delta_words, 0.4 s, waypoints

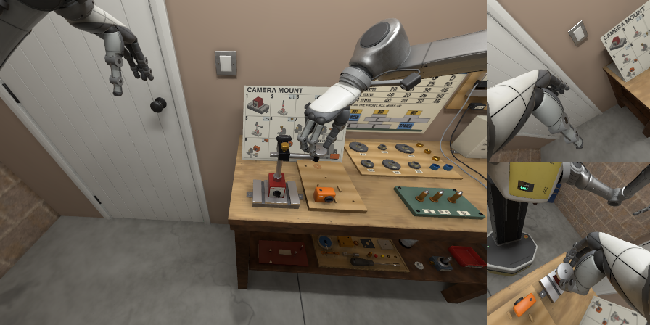R 190 263 376, 2 100 0, -92 1 -39, 35, tips 14 24 134, 25 75 136, 7 76 135, -11 47 60. L -262 131 460, 0 100 0, -5 0 -100, 104, tips 9 10 133, 25 -112 135, 7 -113 135, -11 -113 131. Base. Camera 485, 0 64 77, 100 0 0

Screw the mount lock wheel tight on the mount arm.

R right 1 down 2 tipaway 1 cw 53 close 15t501505499i500497499m500497500r500500501 L right 1 away 1 tipaway 0 B500500500
